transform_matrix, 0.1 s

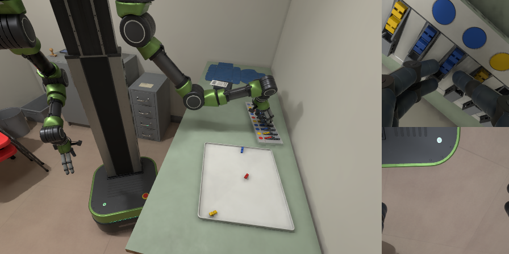R 116 -214 652, 15 3 -99, 98 9 15, 126, tips 0 -75 146, 12 74 147, -12 74 147. L 241 830 861, 22 35 -91, -93 -20 -30, 14, tips 0 16 146, 12 -15 146, -12 -15 147. Base. Camera 960 204 1476, -76 22 -62, 25 97 3
right matrix: -0.092 0.985 0.148 0.116 0.996 0.088 0.033 -0.214 0.019 0.150 -0.989 0.652; gripper: 0.126; thumb: 0.000 -0.075 0.146; index: 0.012 0.074 0.147; middle: -0.012 0.074 0.147
left matrix: 0.285 -0.933 0.220 0.241 -0.915 -0.196 0.354 0.830 -0.287 -0.302 -0.909 0.861; gripper: 0.014; thumb: 0.000 0.016 0.146; index: 0.012 -0.015 0.146; middle: -0.012 -0.015 0.147
base: 0.000 0.000 0.000

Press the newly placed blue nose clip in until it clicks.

right matrix: -0.092 0.985 0.148 0.116 0.996 0.088 0.033 -0.214 0.020 0.150 -0.988 0.652
left matrix: 0.134 -0.972 0.195 0.240 -0.946 -0.066 0.318 0.827 -0.296 -0.227 -0.928 0.870; gripper: 0.015; thumb: 0.000 0.018 0.146; middle: -0.012 -0.015 0.146
